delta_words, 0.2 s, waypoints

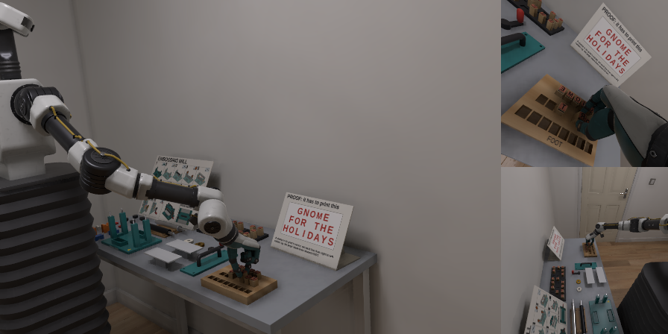R -65 540 1178, 0 100 0, 70 0 72, 5, tips 16 33 124, 17 61 125, 7 45 63, -10 43 56, -22 41 51. Base. Camera 595, -2 20 98, 100 8 0

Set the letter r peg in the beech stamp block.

R down 2 close 5t502515495i502485494m500500500r500500500l501499500 B500500500
